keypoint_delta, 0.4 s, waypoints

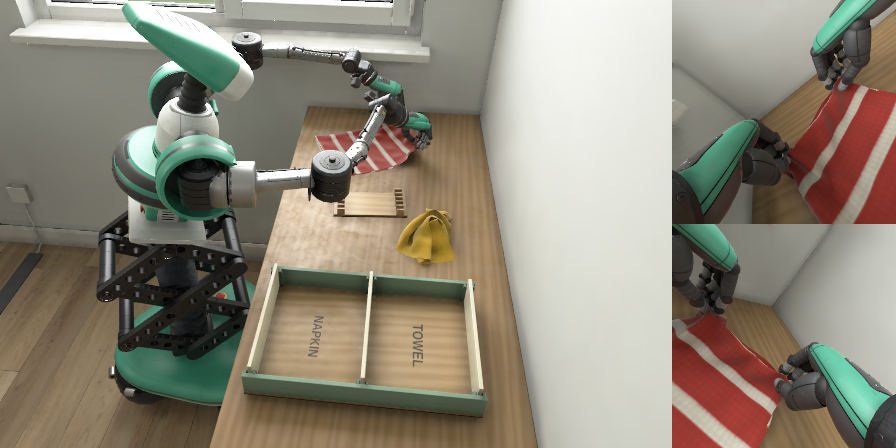R 243 917 1423, 17 98 9, 84 -19 51, 0, tips 22 49 120, 23 62 127, 4 52 123, -12 51 122, -28 52 109. L 189 917 1588, 20 98 -3, -97 20 12, 0, tips 16 -50 120, 21 -58 126, 5 -46 121, -13 -49 121, -27 -51 110. Base. Camera 975, 0 66 75, 100 0 0

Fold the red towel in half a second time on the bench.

R500499499501500502501500502t499528483i496472488m501492496r500499500l500499500 L500499500501499500501499500t505473482i498526488m500502499r500500500 B500500500
